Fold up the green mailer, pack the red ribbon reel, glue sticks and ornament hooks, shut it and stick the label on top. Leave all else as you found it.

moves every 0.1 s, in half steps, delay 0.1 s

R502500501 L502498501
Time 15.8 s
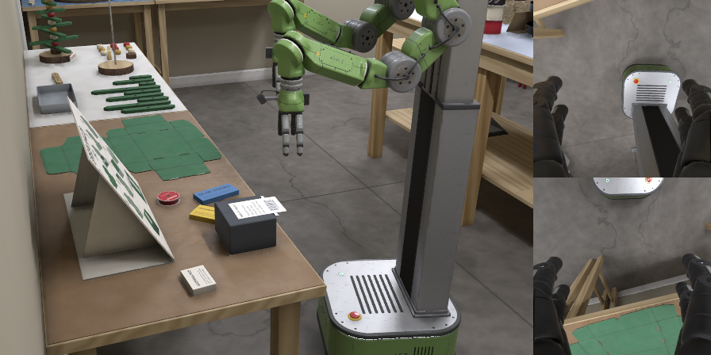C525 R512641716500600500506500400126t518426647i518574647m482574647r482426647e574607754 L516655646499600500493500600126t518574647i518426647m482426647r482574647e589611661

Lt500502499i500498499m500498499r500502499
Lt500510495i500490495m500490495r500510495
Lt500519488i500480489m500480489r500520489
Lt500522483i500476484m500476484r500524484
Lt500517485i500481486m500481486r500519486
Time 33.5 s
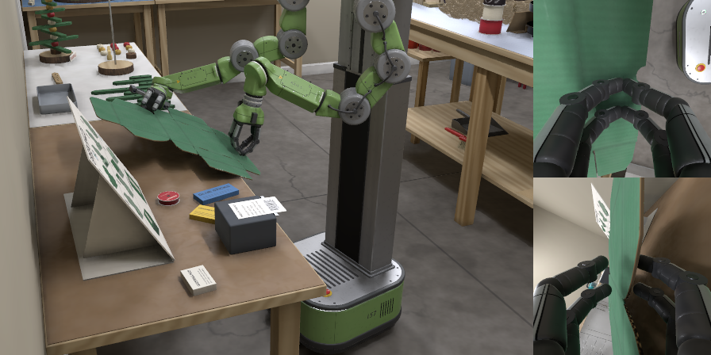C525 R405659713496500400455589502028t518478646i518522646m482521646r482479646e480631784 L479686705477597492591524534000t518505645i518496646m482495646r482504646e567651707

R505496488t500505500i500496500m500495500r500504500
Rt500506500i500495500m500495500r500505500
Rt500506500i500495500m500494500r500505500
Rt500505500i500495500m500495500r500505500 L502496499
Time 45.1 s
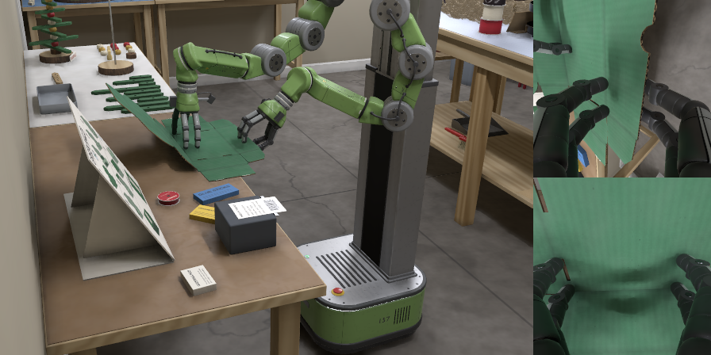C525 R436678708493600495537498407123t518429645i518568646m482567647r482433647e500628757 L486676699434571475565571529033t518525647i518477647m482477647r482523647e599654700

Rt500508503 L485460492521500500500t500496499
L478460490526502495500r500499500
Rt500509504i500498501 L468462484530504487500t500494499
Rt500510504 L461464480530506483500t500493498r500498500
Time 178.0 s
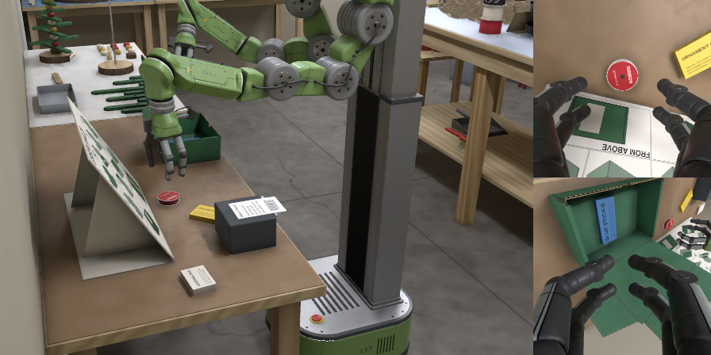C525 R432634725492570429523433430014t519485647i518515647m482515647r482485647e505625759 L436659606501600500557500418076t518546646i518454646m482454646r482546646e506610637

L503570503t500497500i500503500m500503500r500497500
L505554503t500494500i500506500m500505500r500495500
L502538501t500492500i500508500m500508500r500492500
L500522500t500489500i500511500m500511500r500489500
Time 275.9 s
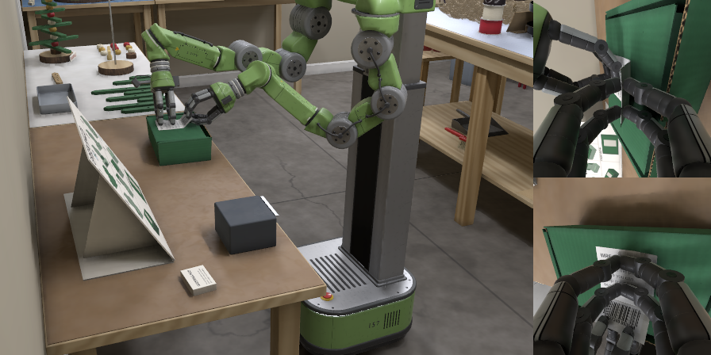C525 R423660698512590458474544586000t519494646i518503645m482503645r482494647e481626758 L441657702414543473541590512000t518509646i518493646m482494646r482509647e559668701

L505490503t500501499i500496500m500497500r500500499
L507492502t500501499i500496500m500496500r500501499
L509494504t500506498i500492500m500491500r500506498
L514494506t500505499i500492501r500505498
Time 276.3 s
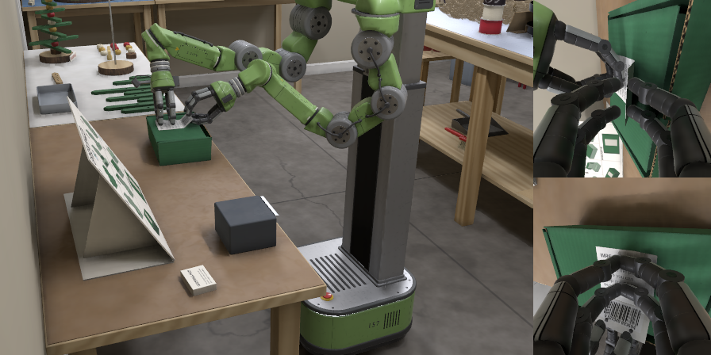C525 R423660698512590458474544586000t519494646i518503645m482503645r482494647e481626758 L442656702414543473541590512008t518514647i518490646m482491646r482514648e559668701

L521492508t500504498m500494500r500503497
L525494507
L518496505
Lt500495499i500505499m500505499r500493498
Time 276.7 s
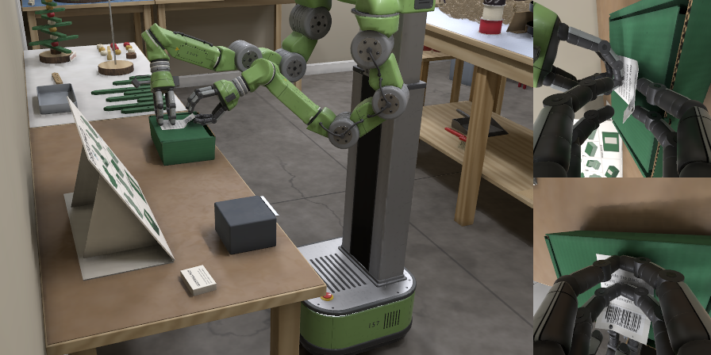C525 R423660698513590458474544586000t519493646i518502645m482503645r482494647e481626758 L444655703414543473541590512024t518523647i518483646m482483646r482520647e561669701

Lt500488497i500515495m500515495r500483494
Lt500480493i500525488m500525489r500473488
L505494503502500499500m500520490r500475488
R501520502 L502490501505500490500t500491496i500507497m500507497r500484493
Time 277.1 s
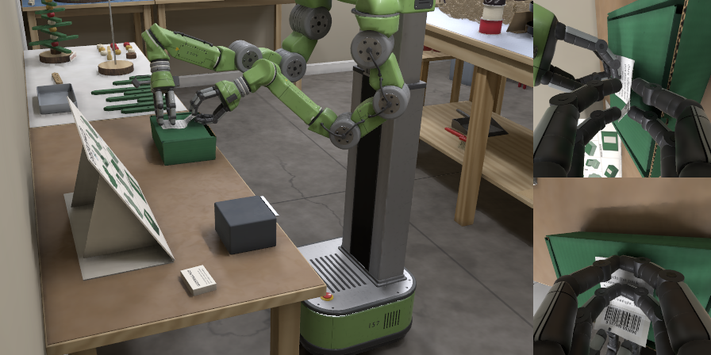C525 R423660698513590458474544586000t519493646i518502645m482503645r482494647e481626758 L445656703414543473541590512002t518514645i518496642m482496642r482512645e562669701

L498490501508500479500t500496499i500495505m500498503r500491497
R500522500e500506500 L493490498510500470500t500499500i500493505m500494504r500495498e441472511
R500524500 L491494498511500466500r500496498
L491498498513500465500t500502500i500495502m500495502r500499499
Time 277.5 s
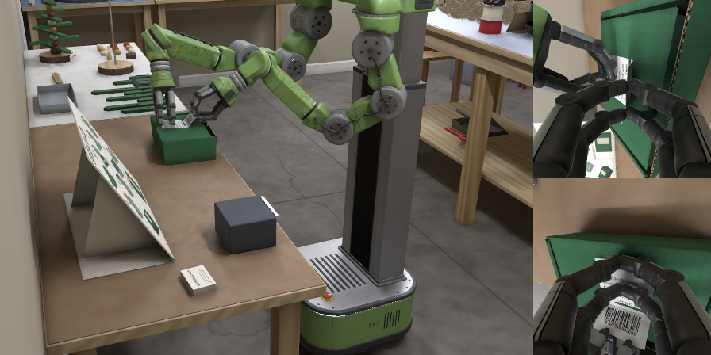C525 R423660698512590458474544586000t519493646i518502645m482503645r482494647e481625758 L445655703421556475553583517000t518511645i518498642m482497642r482510645e554665702

L491498498513500465500t500503501i500495502r500501500
L494500500512500463500t500504502m500496502r500502501
L494502500512500463500i500496502m500496502r500503502
L494504500513500465500t500503501
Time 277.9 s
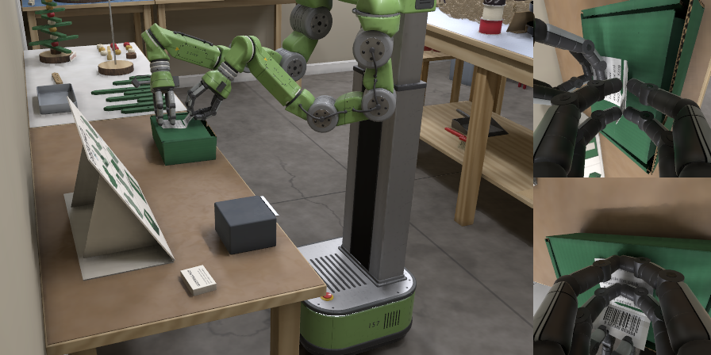C525 R423661698512590458473544586000t519493646i518502645m482503645r482494647e481625758 L444655703438576481573565523005t518512645i518492645m482492644r482510645e542655703

L494506500513500465500i500498501m500497501r500503501
L496506499511500466500
L496506499510500470500t500502501i500498501
L500504500510500476500
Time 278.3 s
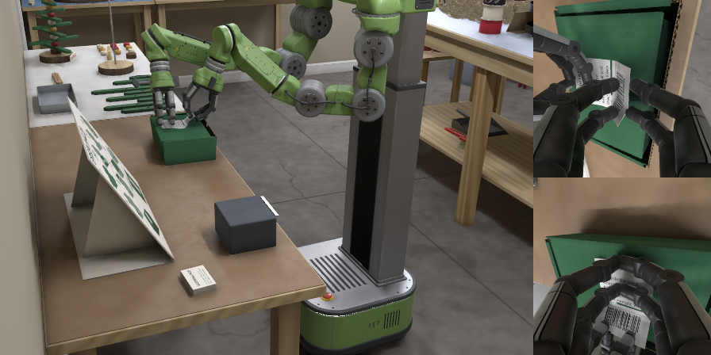C525 R423661698512590458473544586000t519493646i518502645m482503645r482494647e481625758 L443656703460591488587542527010t518515646i518489646m482488646r482513646e532642702

L504502501508500483500i500499500
L509500502
L511498503t500501500i500495500m500495501r500505501
L513498502t500502500i500494500m500494501r500509501
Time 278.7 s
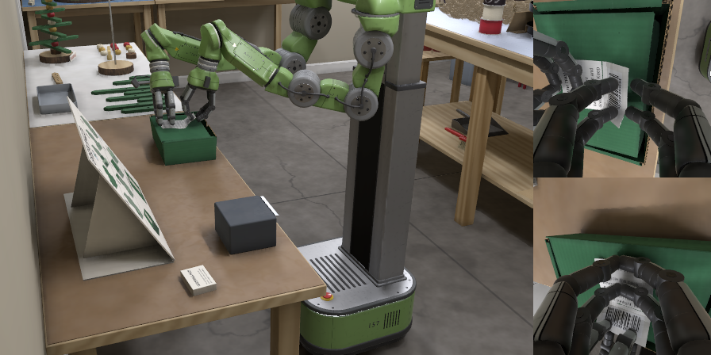C525 R423661698512590458473544586000t519493646i518502645m482503645r482494647e481625758 L444657703472596492591529529012t518516646i518488646m482488646r482511646e528635701

L511500503
L504502501r500503500
L502502499
Lr500499500
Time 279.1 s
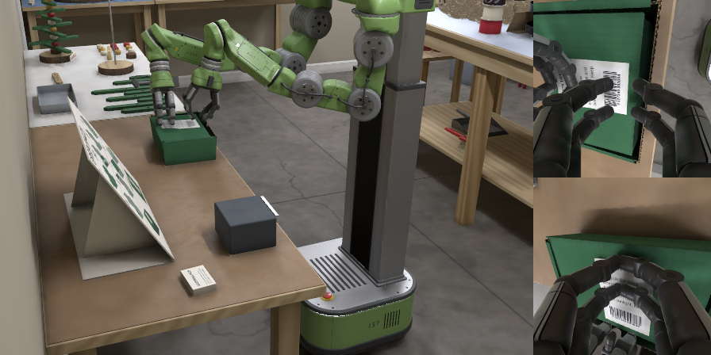C525 R423661698512590458473544586000t519493646i518502645m482503645r482494647e481625758 L446657704472596492591529529020t518518646i518482646m482482647r482519647e530636702

hold
hold
hold
L499502498
L499502496
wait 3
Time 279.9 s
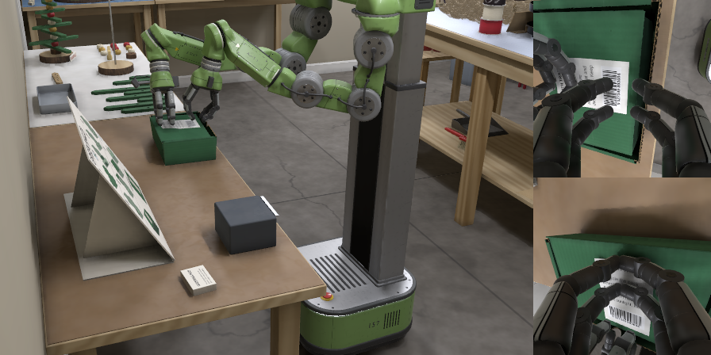C525 R423661698512590458473544586000t519493646i518502645m482503645r482494647e481625758 L446657703472596492591529529020t518518646i518482646m482482647r482518647e530636701

L515468481495500512500t500506500i500494500m500494500r500506500
R504522501 L530438462491500526500t500503500i500497500m500497500r500503500
R506508500501496498500m500461469 L539440441489500533500t500507500i500492500m500492500r500508500
R508492500501494498500 L540458422487500533500t500502500i500497500m500497500r500503500
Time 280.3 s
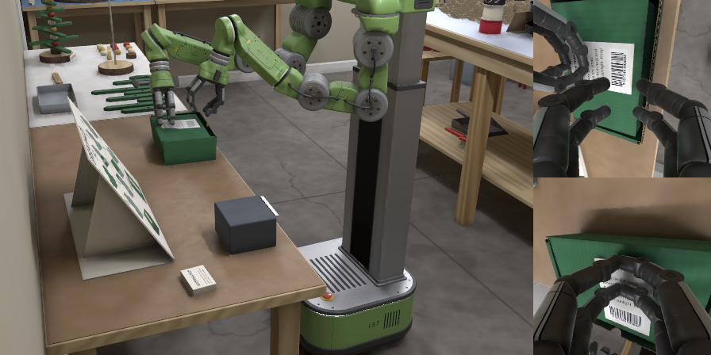C525 R423661698513590458473544586000t519493646i518502645m482503645r482494647e481625758 L450648698460591489587542527027t518522647i518479646m482479647r482521647e535638700

R510480499m500460468 L541474411488500531500t500507500i500493500m500493500r500507500
R517470501 L544480408489500528500t500502500i500498500m500497500r500502500
R536474508 L544486408490498524500t500507500i500493500m500493500r500507500
R552484514 L541492407490498522500t500502500i500497500m500497500r500503500
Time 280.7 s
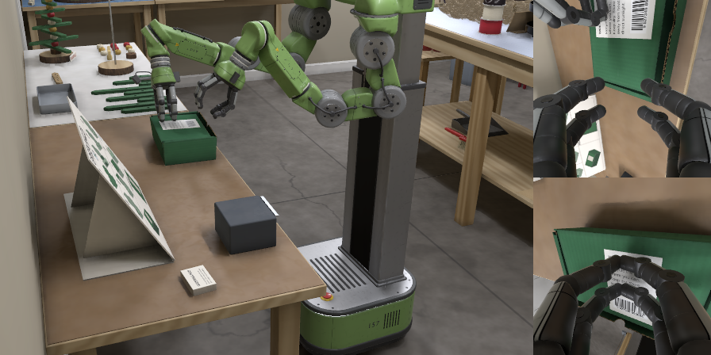C525 R425656698514590459472544585000t519494646i518503646m482503646r482494647e482622758 L458643678440578482575562523039t518528647i518473646m482473647r482527647e548649695

R561496517 L539492405490500522500t500507500i500493500m500493500r500507500
R564506519 L539492412492500521500t500510500i500489500m500489500r500511500
R548516515 L526494447496498514500t500515500i500484500m500485500r500516500
R528524509 L509496483497498505500t500515500i500484500m500484500r500516500
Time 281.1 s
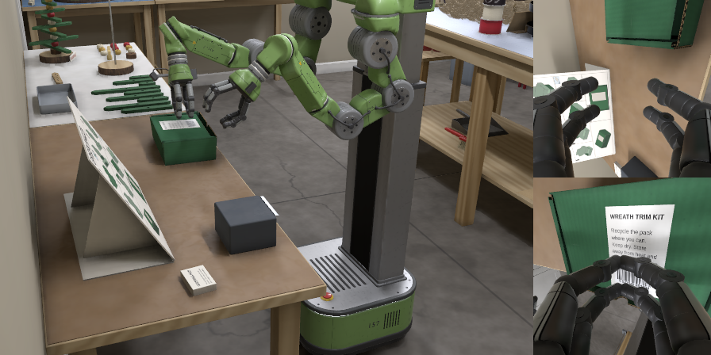C525 R438656702513590458472544585000t519494646i518503646m482503646r482494647e492625762 L466641658429567478564575519058t518537647i518463647m482463647r482537647e558657690

R512530505 L500500500
R503530503
R501518502
hold
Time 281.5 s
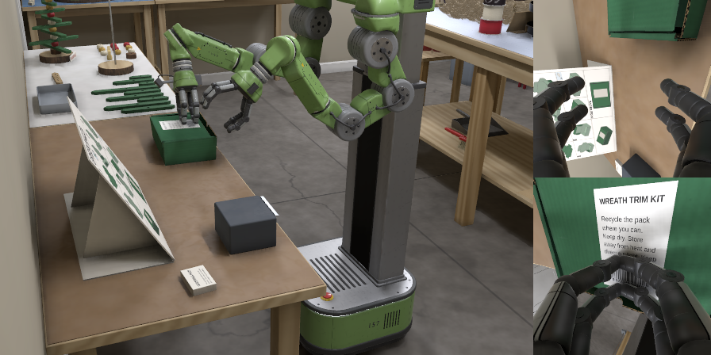C525 R440661702514590458471544585000t519493646i518502645m482503646r482494647e496629764 L466640658428566477563575519083t518550647i518450647m482450647r482550647e559658690

hold
hold
hold
R502508501
R502494501
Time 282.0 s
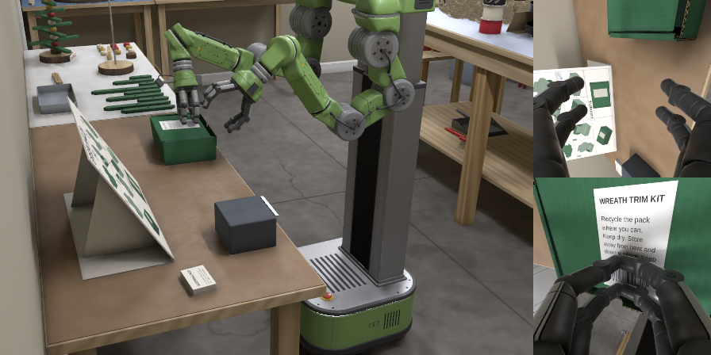C525 R440661702514590458471544585000t519493646i518502645m482503646r482494647e496629764 L466641658428566477563575519084t518550647i518450647m482450647r482550647e559658690

R501474504
R487458512
R475456520
R481472514
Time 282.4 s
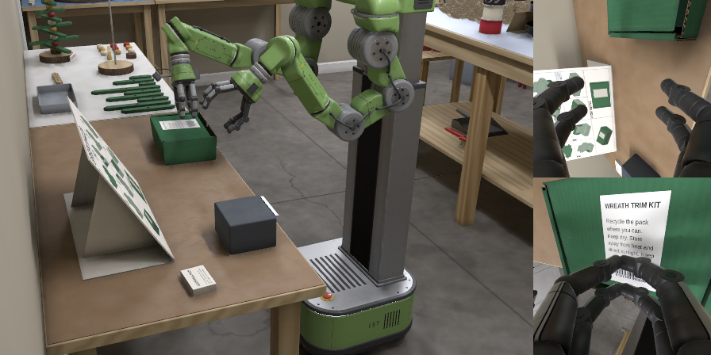C525 R438655704514590459472544585000t519494646i518503646m482503646r482494647e494625764 L466641658428566477563575519084t518550647i518450647m482450647r482550647e559658690

R493490506
hold
hold
hold
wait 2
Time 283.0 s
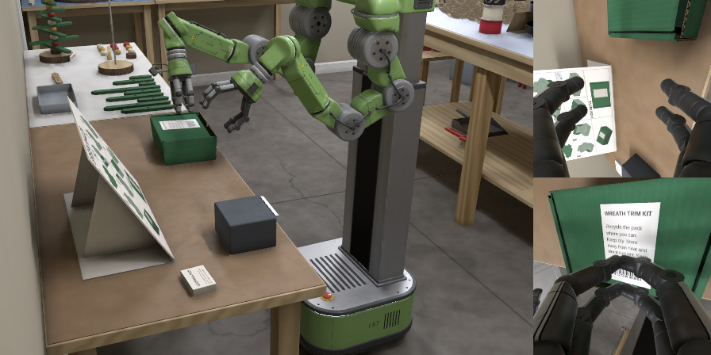C525 R436653705514590459472544585000t519494646i518503646m482503646r482494647e492622764 L466641658428566477563575519084t518550647i518450647m482450647r482550647e559658690

L503498503
hold
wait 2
R511518516500504500500
R519536528500506500500
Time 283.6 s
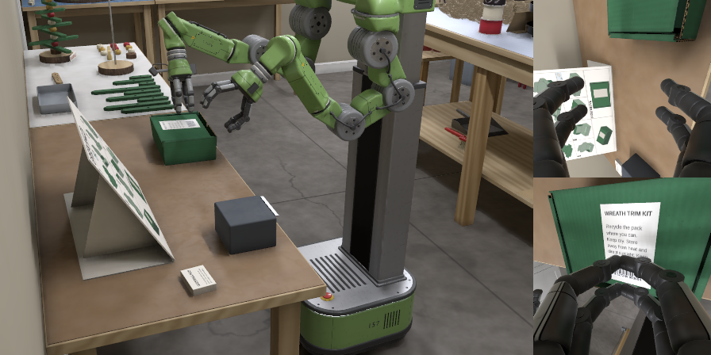C525 R436653705514590459472544585000t519494646i518503646m482503646r482494647e492622764 L466640658428566477563575519084t518550647i518450647m482450647r482550647e559658690

R513542523500504500500
R505538509
R501524502
R500512500502500499500
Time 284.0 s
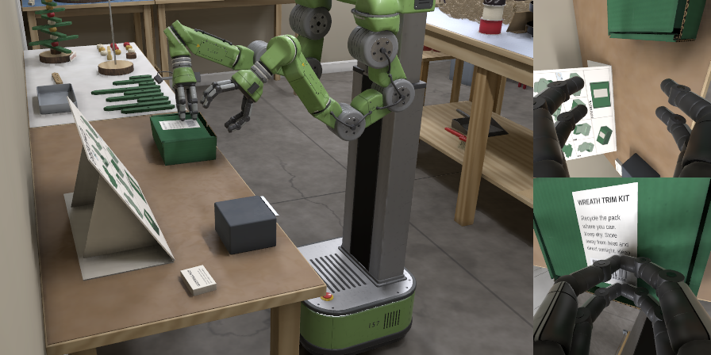C525 R438661709513590458474544586000t519494646i518502645m482503646r482494647e497628767 L466640658428566477563575519084t518550647i518450647m482450647r482550647e559658690

hold
R500508500e494520495 Le500498500
R500492500
R503474495
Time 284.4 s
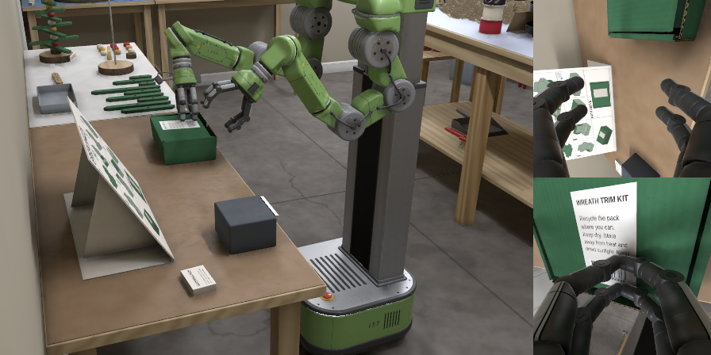C525 R438661709513590458474543586000t519493646i518502645m482503646r482494647e496630767 L466640658428566477563575519084t518550647i518450647m482450647r482550647e559657690

R509468474
R519476453
R523494443
R522510446
